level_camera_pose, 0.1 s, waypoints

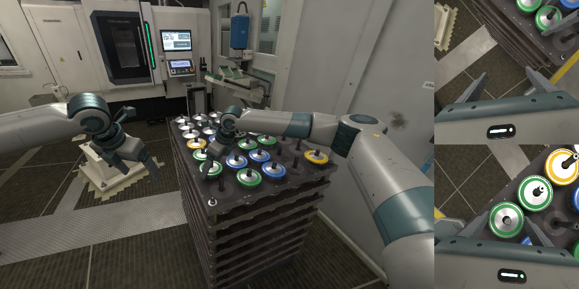R -27 479 581, -30 94 16, 49 0 87, 97. L -248 388 444, 9 94 34, 97 0 -25, 108. Base. Camera 559, 0 53 85, 100 0 0
R493620395470594516549500587097 L438597361509594534597500475108 B500500500

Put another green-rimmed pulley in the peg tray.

R493620395470594517548500588087 B500500501
